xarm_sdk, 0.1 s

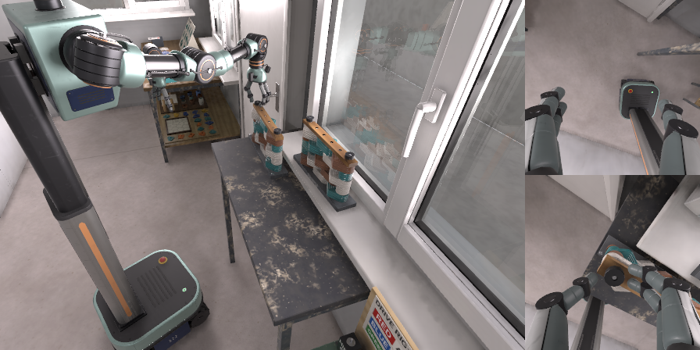R 676 -75 202, 0 0 -100, 21 -98 0, 42, tips 0 -30 146, 12 30 146, -12 29 147. L 424 327 123, 0 0 -100, 0 -100 0, 126, tips 0 75 145, 12 -74 147, -12 -74 147. Base. Camera -111 -1030 782, 51 59 -62, 76 -65 0
right.set_servo_cartesian([676.4, -74.9, 201.5, 180.0, -0.2, 12.2])
right.set_gripper_position(282)
right.move_thumb(0.0, -29.6, 146.0)
right.move_index(11.5, 29.7, 146.5)
right.move_middle(-11.5, 28.8, 147.0)
left.set_servo_cartesian([423.6, 327.3, 123.2, 179.9, 0.0, 0.0])
left.set_gripper_position(850)
left.move_thumb(0.0, 75.1, 145.4)
left.move_index(11.5, -74.1, 146.5)
left.move_middle(-11.5, -74.1, 146.5)
base.move(0.0, 0.0, 0.0)

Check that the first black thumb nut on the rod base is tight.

right.set_servo_cartesian([676.8, -74.8, 201.6, 180.0, -0.2, 12.1])
right.set_gripper_position(297)
right.move_thumb(0.0, -31.2, 145.9)
right.move_index(11.5, 29.8, 146.5)
right.move_middle(-11.5, 30.3, 147.0)
left.set_servo_cartesian([423.9, 327.3, 123.1, 179.9, 0.0, 0.0])
base.move(0.0, 0.2, 0.0)
